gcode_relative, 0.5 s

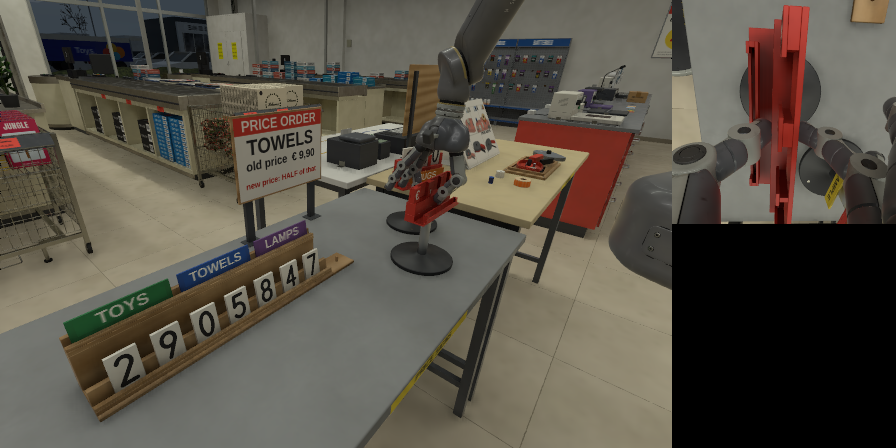R 602 -2 1007, -1 10 -99, 91 41 3, 17, tips 0 -21 175, 30 99 175, 0 19 178, -30 96 176. Base. Camera -7 539 1289, 82 -39 -43, -42 -91 2

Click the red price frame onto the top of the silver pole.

G91 G1 X0.0 Y0.1 Z15.7 A0.0 B0.0 C0.0 S17.2
M100 (thumb) 0.0 -26.3 10.5
M100 (middle) 0.0 40.1 21.0
